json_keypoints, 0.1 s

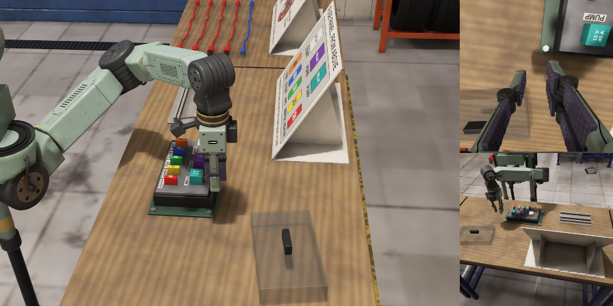R 656 -15 998, 0 0 -100, 2 100 0, 26. Base. Camera 691 -999 1757, 0 82 -58, 100 -1 -2
{"arm": {"points": [656.5, -14.3, 1118.4, 655.7, -37.6, 998.5, 656.8, 8.3, 998.3]}, "base": [0.0, 0.0, 0.000]}

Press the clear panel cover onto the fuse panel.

{"arm": {"points": [663.7, -21.2, 1117.4, 664.8, -44.6, 997.5, 661.9, 1.4, 997.3]}, "base": [-0.1, 0.2, 0.000]}
